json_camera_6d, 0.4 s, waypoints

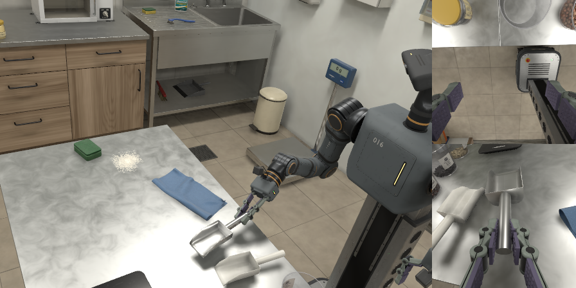R 84 229 1215, -62 71 -34, -68 -27 69, 16. L 437 336 817, -14 83 54, -52 -52 67, 106. Camera 900, 14 -83 -54
{"right": {"position": [0.084, 0.229, 1.215], "rotation": [-0.394, -0.657, -0.643, -0.676, -0.267, 0.687], "gripper": 0.016}, "left": {"position": [0.437, 0.336, 0.817], "rotation": [-0.842, 0.191, -0.504, -0.521, -0.525, 0.673], "gripper": 0.106}}

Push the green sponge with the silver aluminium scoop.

{"right": {"position": [-0.002, 0.181, 1.178], "rotation": [-0.391, -0.690, -0.609, -0.580, -0.329, 0.746], "gripper": 0.007}, "left": {"position": [0.437, 0.337, 0.817], "rotation": [-0.842, 0.191, -0.504, -0.521, -0.525, 0.673], "gripper": 0.106}}
